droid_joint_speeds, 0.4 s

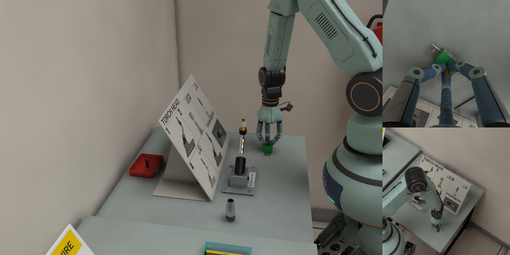R joints 53 33 130 27 13 -165, 193 -298 38, 0 0 -100, 7 100 0, 6, tips 0 -9 147, 10 6 147, -11 6 147. Torso joints 280. Base. Camera 466 945 722, 1 -90 -44, -100 1 -4

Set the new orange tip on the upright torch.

[0.01, -0.06, 0.01, -0.08, 0.04, -0.01, 1.00, 0.000, 0.000, 0.000, 0.000, 0.000, 0.000, 0.000, 0.000, 0.000, 0.000, 0.000, 0.000, 0.000]
